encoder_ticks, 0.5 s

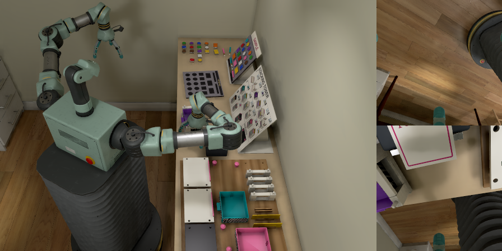R joints 101 63 -110 123 -119 90 47, 410 -302 125, 4 4 -100, -97 25 -3, 142, tips 0 -84 145, 71 41 145, -72 41 145. L joints 111 43 -99 75 -119 123 -101, 561 328 308, 0 0 -100, 0 -100 0, 142, tips 0 82 147, 71 -41 147, -71 -41 147. Torso joints 350. Base. Camera -588 -769 1391, 60 31 -74, 48 -88 2
3194,2763,794,3445,689,3068,2587,142,0,-84,145,71,41,145,-72,41,145,3316,2543,920,2902,689,3453,894,142,0,82,147,71,-41,147,-71,-41,147,350,0,0,2048

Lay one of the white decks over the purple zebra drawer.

3266,2991,710,3621,612,3150,2099,142,0,-95,139,82,47,138,-82,48,139,3316,2542,920,2900,689,3452,893,142,0,82,147,71,-41,147,-71,-41,147,350,0,0,2048
